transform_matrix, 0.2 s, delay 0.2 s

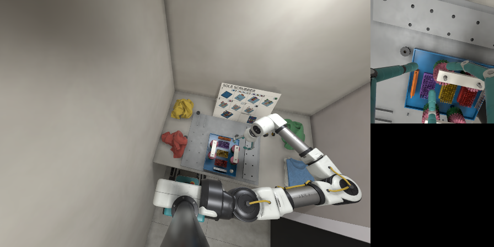R 389 -325 936, 1 2 -100, -93 37 0, 63, tips 0 -37 199, 32 19 199, -33 19 200. Base. Camera 44 -1 1912, 40 7 -92, 16 -99 -1
matrix: -0.371 -0.929 0.007 0.389 -0.928 0.371 0.024 -0.325 -0.025 0.002 -1.000 0.936; gripper: 0.063; thumb: 0.000 -0.037 0.199; index: 0.032 0.019 0.199; middle: -0.033 0.019 0.200
base: 0.000 0.000 0.000

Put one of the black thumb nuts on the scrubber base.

matrix: -0.187 -0.982 -0.002 0.449 -0.982 0.187 0.003 -0.332 -0.002 0.003 -1.000 0.907; gripper: 0.062; thumb: 0.000 -0.038 0.199; index: 0.033 0.019 0.199; middle: -0.033 0.018 0.200
